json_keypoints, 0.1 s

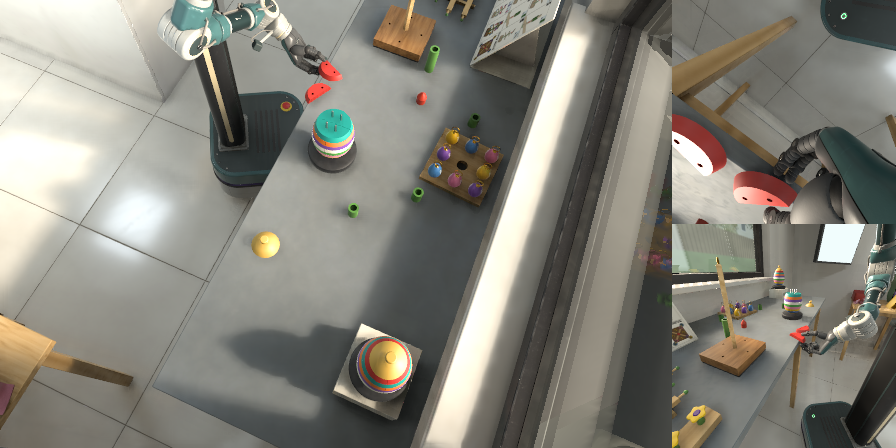R 244 -143 806, 88 -47 -4, -4 2 -100, 32, tips 15 23 124, 24 70 125, 6 70 125, -10 40 66, -21 39 60. Base. Camera 125 -1168 2061, 8 37 -93, 99 -11 4
{"arm": {"points": [138.0, -85.8, 810.6, 244.6, -142.9, 831.7, 242.7, -142.1, 779.7], "thumb": [14.9, 23.2, 124.4], "index": [23.7, 70.3, 125.4], "middle": [6.2, 70.3, 125.0], "ring": [-10.0, 40.0, 66.1], "little": [-21.4, 39.3, 60.0]}, "base": [0.0, 0.0, 0.000]}

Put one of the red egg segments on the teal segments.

{"arm": {"points": [137.7, -85.6, 810.6, 244.2, -142.6, 827.5, 242.6, -142.0, 784.0], "thumb": [14.9, 28.2, 124.4], "index": [23.7, 65.3, 125.5], "middle": [6.2, 66.3, 125.0], "ring": [-10.0, 40.0, 66.8], "little": [-21.3, 39.3, 60.0]}}
